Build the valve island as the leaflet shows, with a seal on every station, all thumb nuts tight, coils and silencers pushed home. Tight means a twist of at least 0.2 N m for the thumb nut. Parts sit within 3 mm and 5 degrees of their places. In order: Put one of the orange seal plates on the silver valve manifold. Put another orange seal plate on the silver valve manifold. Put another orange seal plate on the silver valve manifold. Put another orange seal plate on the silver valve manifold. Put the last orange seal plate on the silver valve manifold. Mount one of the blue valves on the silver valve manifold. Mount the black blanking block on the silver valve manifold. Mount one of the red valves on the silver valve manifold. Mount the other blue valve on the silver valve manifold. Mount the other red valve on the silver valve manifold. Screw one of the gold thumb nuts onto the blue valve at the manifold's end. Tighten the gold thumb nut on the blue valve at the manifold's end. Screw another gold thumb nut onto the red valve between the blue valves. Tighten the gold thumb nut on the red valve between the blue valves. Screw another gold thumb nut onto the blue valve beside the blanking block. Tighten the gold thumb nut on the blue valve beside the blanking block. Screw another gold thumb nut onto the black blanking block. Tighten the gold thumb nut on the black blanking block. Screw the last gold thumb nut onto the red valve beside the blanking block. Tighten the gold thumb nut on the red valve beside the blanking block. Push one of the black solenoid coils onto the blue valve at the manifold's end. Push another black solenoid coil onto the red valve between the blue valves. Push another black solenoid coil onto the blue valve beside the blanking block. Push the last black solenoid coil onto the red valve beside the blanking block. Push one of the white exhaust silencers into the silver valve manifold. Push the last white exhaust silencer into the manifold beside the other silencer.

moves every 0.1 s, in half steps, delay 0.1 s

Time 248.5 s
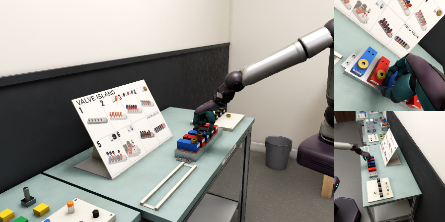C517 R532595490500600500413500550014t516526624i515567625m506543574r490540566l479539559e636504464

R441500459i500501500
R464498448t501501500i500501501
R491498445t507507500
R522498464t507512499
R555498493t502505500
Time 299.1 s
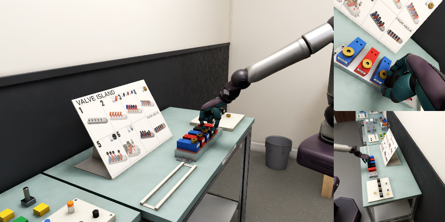C517 R541595500499600500413499550015t516526624i515570625m506544574r490540566l479539559e642500469

Ri500498500
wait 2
Ri500501500
hold
R495500493500494500500t500498500i500502500
R485502474500480500500
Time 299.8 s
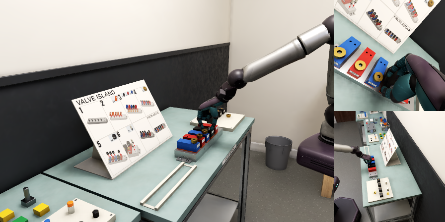C517 R539595503500600500414500550015t515526624i516568625m506544574r490540566l479539559e639501471

R477506463500464500500
R482506468500452500500i499501500
R491504482500448500500
R499500494500446500500
R502498498500446500500
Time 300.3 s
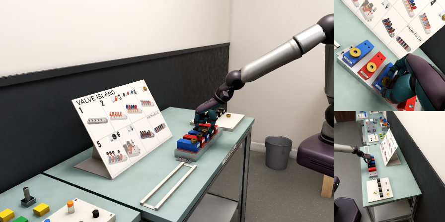C517 R535596498500600500404500530017t515524624i515569625m506544574r490540566l479539559e638500477

R502496500500446502500e501498567
R502496500500452502500
R502496500500466502500
hold
hold
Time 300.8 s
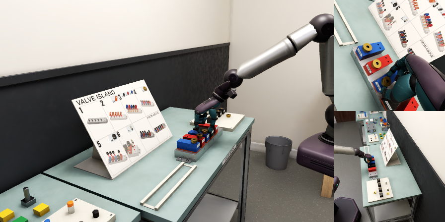C517 R535596498500600501400500496018t515524624i515570625m506544574r490540566l479539559e638500489

Rt500505500i500495500
R502500500
Ri500495500
Rt500504500i500494500
Rt500503499i500495499
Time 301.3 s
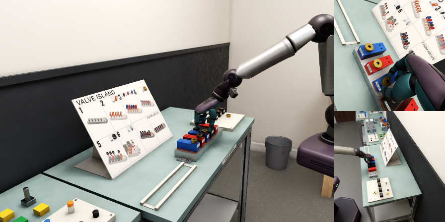C517 R535596498500600501400500493012t515528624i515565626m506544574r490540566l479539559e638500491

Rt502522493i504478492m500500498r500500498l500500498
Rt504538482i507463480m501500497r500500497l501500497
Rt506546475i509457473
R502498498500502500500m500500497r500500497l501501497
R502498498500506500500i508457473m500500497r500500497
R502498500500510500500t508545475i509457473m500500497l500500498
R502498500500514500500m500500497r500500497l500500498
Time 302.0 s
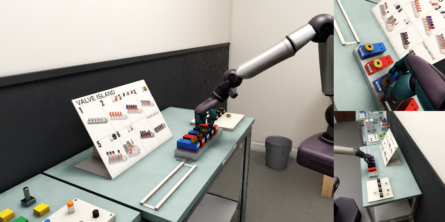C517 R535597498500600500400500494008t513531624i516563625m506544570r490540562l479540555e638500490

R502498500500520500500
R502500500500528500500t509544475m500500497r500501497l500501498
R502500500500536500500
R502500500500542500500m500500497l500501498
R502498500500540500500m500500497r499501499
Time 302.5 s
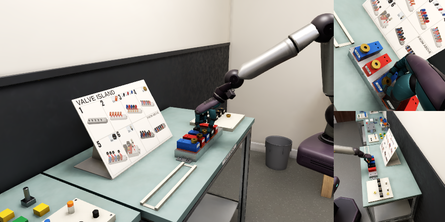C517 R535597498500600500401500512007t514531624i516563625m507544565r491541558l479541552e638500483

hold
R500498500
Rm500501499r500501499l500501499
hold
hold
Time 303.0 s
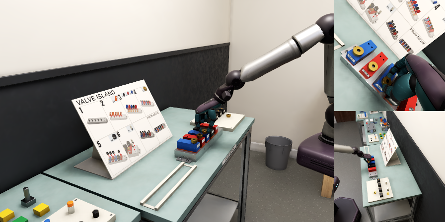C517 R535597498500600500403500526007t515531624i515563625m507544563r490542557l478541551e638500478

R500500500500516500500
R500500500500532500500
R500498500500546500500
R500498500500550500500
R500498500502552500500
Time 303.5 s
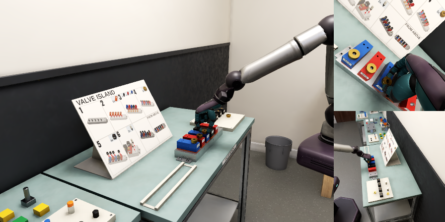C517 R535597498500600500409500541008t515531624i515563625m507545562r490542556l478542551e637501473

R500498500502552500500
R502498500502554500500
R502498500500554500500
R502498500500554500500
R502498500500552500500
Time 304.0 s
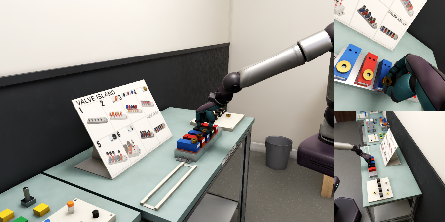C517 R535597498500600500432500573008t513531623i516564625m507545562r490542556l478542551e634507457

R502498502500552500500
R502498502500552500500t512543475r500501500
R502498502500554500500e467546450
R502498502500554500500
R502498500500554500500
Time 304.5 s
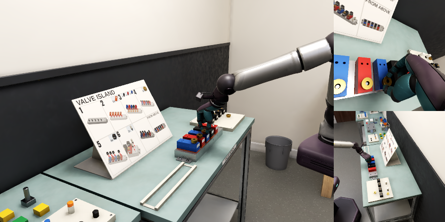C517 R535597498500600500458500591008t513531623i516563625m507545562r490543556l478542551e630513449

R502498500500550498500
R502498500500542498500
R502498500500532498500
R502498500500524500500
R500498502500520500500
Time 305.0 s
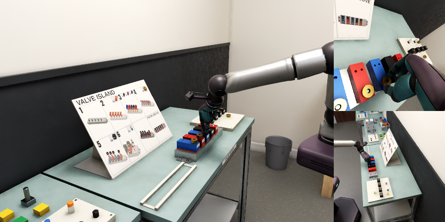C517 R536597498500600500488500599007t512532623i516563625m507545562r490543556l478542550e623522443

R498498502500518500500
R498498502500520500500t515543475i510457474
R500498502500528502500
R500498500500536502500
R498498500500536502500
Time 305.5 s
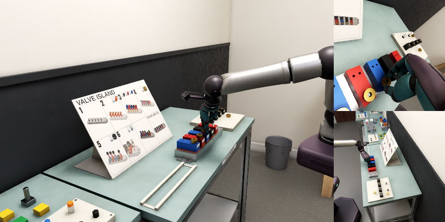C517 R536597498500600501501499600007t510532623i515563625m507545562r490543556l478542550e621524442

R498498500498530500500
R498498502498524500500
R502498500500500500500t518543475
hold
Rt519543474i510458475
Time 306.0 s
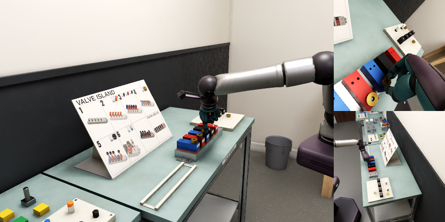C517 R536597498500600501516499599006t509532623i515563625m507545562r490543556l478542550e616528442

hold
R496498501500498502500
Rt514541476
R491490504
R491482504
R491472504
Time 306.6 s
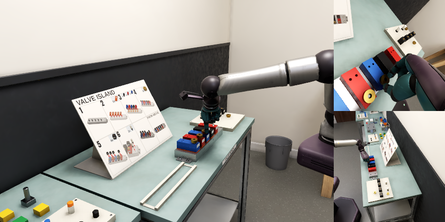C517 R537597497501600501513499599004t514534623i515563624m507545562r490543556l478542550e618527442

R491464504t507540477i510457474
R491468504
R498486502t500525484i508464477
Rt495484507i499508503m500500503r500499502l501499502
Rt495489507i499503503m500499512r500497510l501497509
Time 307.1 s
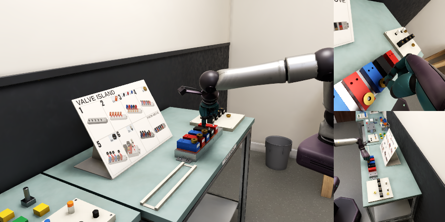C517 R535592498500600501513499599000t520549617i517555623m507545562r490543556l478542550e618525443

Rt496493506i500501502
Rt498500502i500498501
Rt500498501i500501500
R502498500500494500500t500485500i499513500
R502498500500488500500
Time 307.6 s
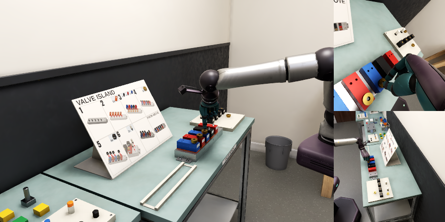C517 R536592498500600501513499599000t515540624i516556626m507544574r490540566l479539559e618525443

R502498500500472500500
R502498500500456500500
R502498500500442500500t500498500
R502498500500436500500
R502500498500434500500
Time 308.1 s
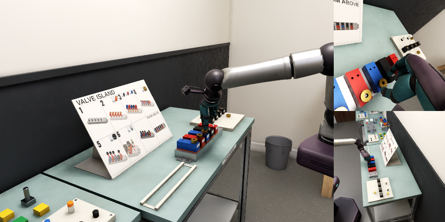C517 R535592498500600500488500599017t515524624i515569626m507544574r490540566l479539559e625519445

R502500498500434500500
R502498498500434500500
R502498500500434500500
R502498500500446502500
R502498500500458502500
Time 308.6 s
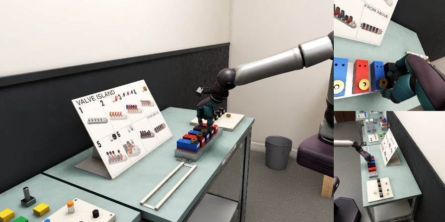C517 R535592498501600500450500586017t515524625i515569626m507544574r490540566l479539559e632511451

hold
R502498500500488500500
hold
hold
hold
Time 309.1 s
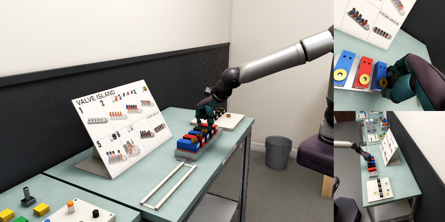C517 R535592498500600500434500575017t515524625i515569626m507544574r490540566l479539559e635507456

hold
hold
hold
R502500502
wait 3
R502508500
R502516500
R502524498
R502526498
hold
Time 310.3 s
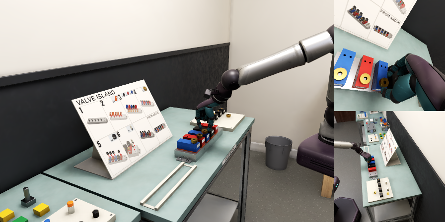C517 R535594498501600500434500575017t515524625i515569626m507544574r490540566l479539559e634508456

R502510500
hold
hold
hold
R502500500500498502500t500506500i500494500
R502500500500500502500
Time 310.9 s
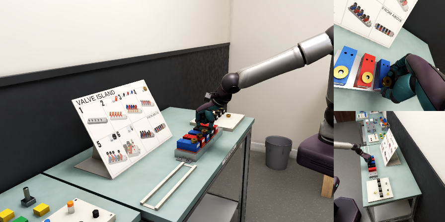C517 R535597498500600500434500575017t515524625i515569626m507544574r490540566l479539559e633508455

R502500500500502502500t500506500i500494500
R502500500500508500500t500501499i500498499
R502500500500512500500t502519494i503481493m500500499r500501499l500500499
R502500500500518500500t504536484i507465483m500500497r500500497l500500497
R502498498500524500500t506546475i509456473l501500497
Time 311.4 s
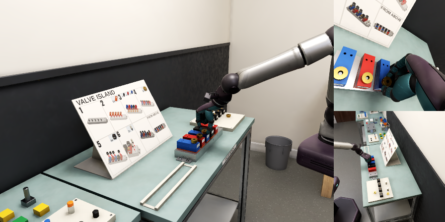C517 R535597498500600500436500577010t515529624i515564625m507544574r490540566l479539559e633509454

R502498498500528500500t506545475m500500497r500500497
R502498498500522500500m500500497r500500497l501501498
Rm500500497l500500498
Ri509456473m500500497r500500497l500500498
Rm500500497r500500497l500500498
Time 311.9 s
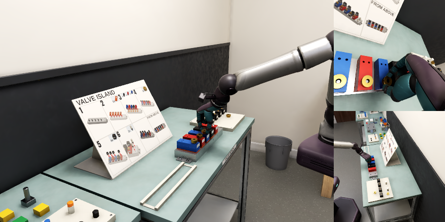C517 R535597497500600500449500586007t514532623i516564625m507544569r490540561l479539555e631512450

hold
Rm500500497r500501497l500501498
R502498502500510500500
R502498502500524500500m500500497
R502498502500530500500m500501498r499501499l500501499
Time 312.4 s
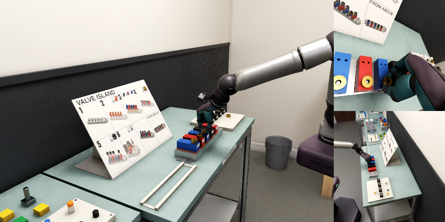C517 R535597498500600500451500587007t513532623i516564625m507544565r490541557l479540552e631512450

hold
hold
Rt512543476r500502499l500501499
hold
R504498501500502500500
hold
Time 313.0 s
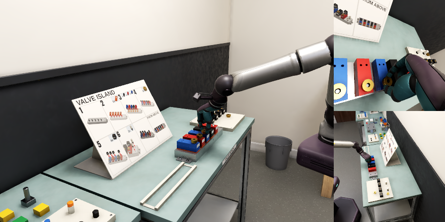C517 R535597498500600500461500592007t511532623i516563625m507545563r490543556l478542551e628515447

hold
R504498503498516500500
R504498503498528500500t513543475
R502498502500528500500
R504498501500520500500
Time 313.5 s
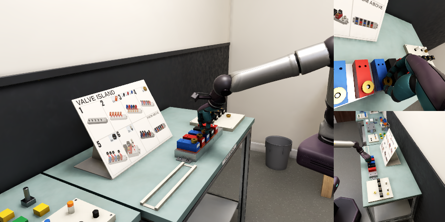C517 R535597498500600500471500596007t511532623i517563625m507545563r490543556l478542551e626517446

hold
hold
Rt516543475i509457474
hold
R504498501500504500500
R504498501500512500500
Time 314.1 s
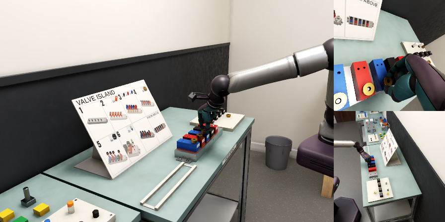C517 R535597498499600500475500597007t510532623i516563625m507545563r490543556l478542551e626518445

R504498501500514500500t517544474
hold
hold
hold
hold
Rt510525491i503476491
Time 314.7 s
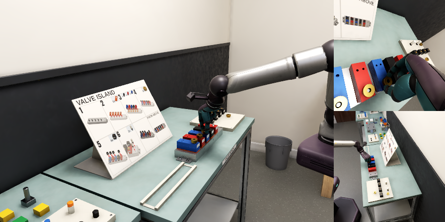C517 R535597498499600500480500598007t510532623i516563625m507545563r490543556l478542551e625519444

R504496501t499500500i500499500
R504496501t500498500i501502500
Rt500497500i501504500
R502498500498502500500t502492500i500507500m500499503r500499502l500499501
Rt504491500i499508500m500499507r500497504l501497503
Rt504495500i499504500m499498507r500499505l500499504
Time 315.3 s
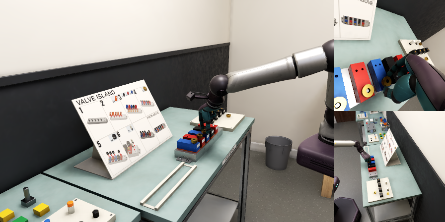C517 R535597498500600500481500598017t510525624i516569625m507544564r490542557l478541551e625519444

Ri499500500m499499507r500499503l500499503
Ri500498500m499500505r500501504l501499506
Rt501501501m500500502
R502496500m500501502r500501503
Rr500500502
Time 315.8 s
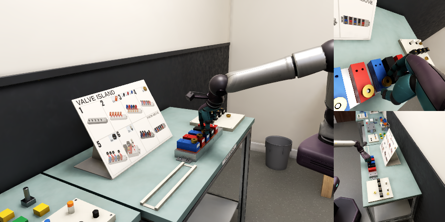C517 R535597498500600499482501598020t514522624i515571625m506543573r490542563l479539559e624519445

hold
Rr500499501
Rr500499501
hold
Rr500499501
hold
R502496500
R502492500
R502484500
R504470503e507498497
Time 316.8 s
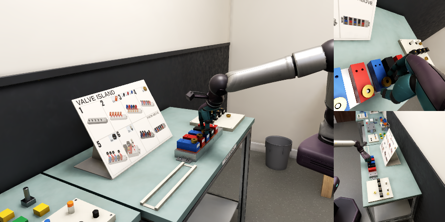C517 R535596498500600499482501598020t514523625i515571625m506544574r490540566l479539559e625519445

R507460507t501498500i500501500e510492502
R516464524500496500500
R527474546500492500500
R542486576500486500500
R555492603502482500500
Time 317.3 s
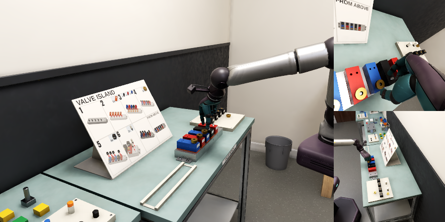C517 R537590501500600499480501598022t515521625i515572625m506544574r490540566l479539559e627517446

R564496619502480500500
R568498628500480500500
R570500628500478500500
R569500630500478500500
R570500628500478502500
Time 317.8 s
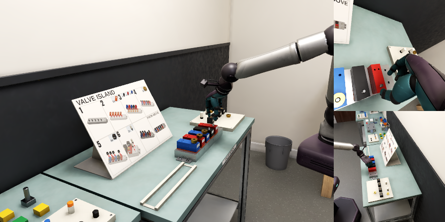C517 R550590526500600499466501594022t515521625i515572625m506544574r490540566l479539559e634506461

R569500630502478502500
R571498631502478502500
R571500631502478500500
R569500630502478500500
R570504628500478500500
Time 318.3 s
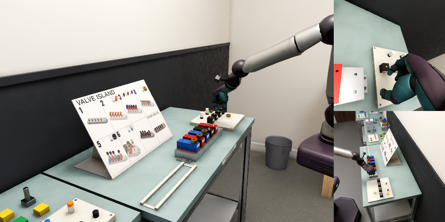C517 R562590549500600499453500588022t515521625i515572625m506544574r490540566l479539559e639500475

R568518626500478500500
R567532622502480502500e499500587
R562548615502482502500e490506590
R559558604502484502500
R545552581502488500500
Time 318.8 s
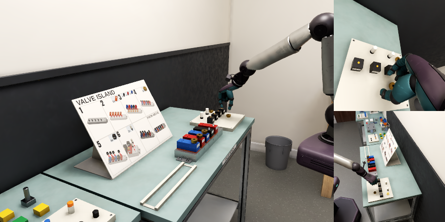C517 R574595573500600499441501581022t515521625i515572625m506544574r490540566l479539559e640499492

R532538553502492500500
R519520528
hold
R505502503500498500500
hold
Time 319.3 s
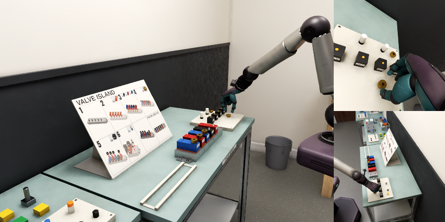C517 R580602584500600500436500577022t515521625i515572625m506544574r490540566l479539559e640500503

hold
hold
R504504501
R506512501
R506526499
R504536499t500506500i500496500
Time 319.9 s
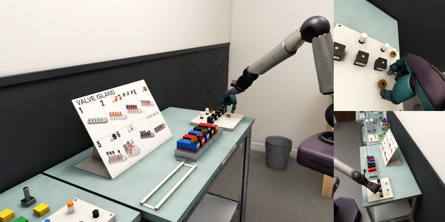C517 R580603584500600500436500576022t515521625i515572625m506544574r490540566l479539559e640501504

R502536498
R502528500t500506500i500496500
R502516500t500505500i500496500
Rt500505500i500496500
Rt500505500i500496500
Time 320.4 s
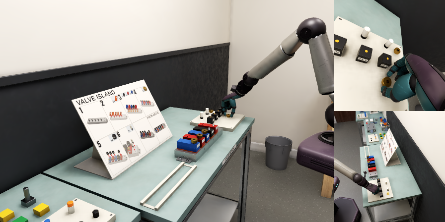C517 R581609584500600500436500577014t515527625i516568625m506544574r490540566l479539559e638502507

Rt499500500i500496500
Rt500503499i500497499
Rt500508498i500493498m500500498r500500498l500501499
Rt501514496i501489497m500500497r500500497l500500497
Ri501489497m500500497l501500497
Rt501513496i502488497m500500497r500500497l501500497
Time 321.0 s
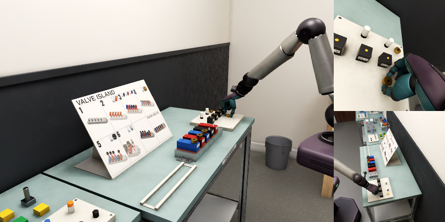C517 R581609584500600500436500577009t515531624i515565625m506544572r490540564l479539557e638502508

Rm500500497r500500497l501501497
R502496498i502487496m500500497
R502492498m500500497r500500497l500500498
R502478498m500500497l500500498
R501460496m500500497r500501497l500500498
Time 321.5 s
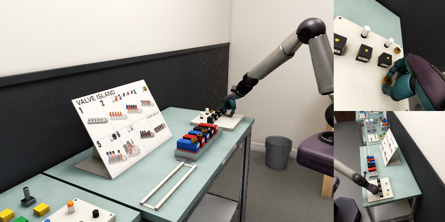C517 R581609584500600500436500577009t515531624i515565625m506544568r490540560l479540554e638502508

R497438487500496500500
R486422469500488500500m500500497l500501499
R473418443500476500500r499501499
R458430414500466500500
R449450392500458500500
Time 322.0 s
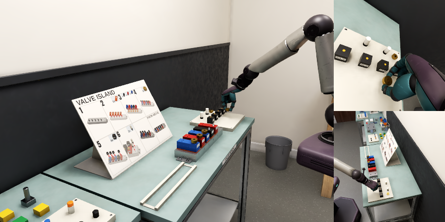C517 R579598580500600500432500573009t515531624i515565625m506544564r490541557l479541552e643499501

R443470378500452500500m500501499r500501499l500501499
R438484373500450500500
R436492373500448502500
R436496371500448502500
R438498371498448502500
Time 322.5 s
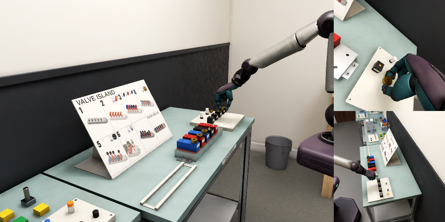C517 R567592558500600500412500548009t515531624i515565625m506545562r490542556l478542551e650496496

R438498371498448500500
R438496371498448500500
R436498371500448500500e483504494
R437498369500448502500
R440498375500452502500
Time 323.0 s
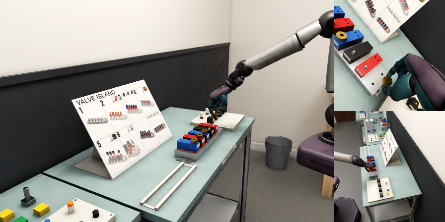C517 R554591532500600500401500515009t515531624i515565625m506545562r490542556l478542551e649496495

R445496387498456502500
R458498408500464500500
R472498435500474500500
R485502462500484500500
R493506482
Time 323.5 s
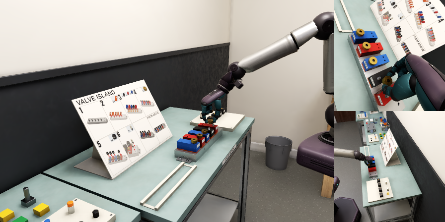C517 R543591511501600500401501486009t515531624i515565625m506545562r490542556l478542551e644498495

R499510494
R500510498
R502506498
hold
hold
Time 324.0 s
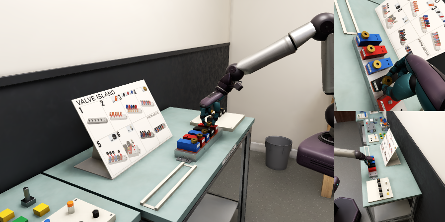C517 R542593509501600500402501483009t515531624i515565625m506545562r490542556l478542551e643498496

hold
R504500501498500502500
R504502501
hold
R502504500496500501500
R502504498
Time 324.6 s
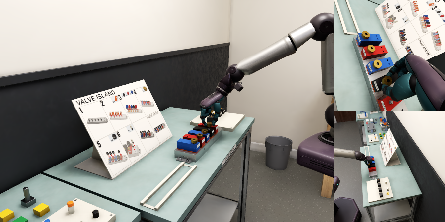C517 R542594509500600499402500483009t515531624i515565625m506545562r490542556l478542551e643499496

R504508499
R502510498
R502510498
R502508500
hold
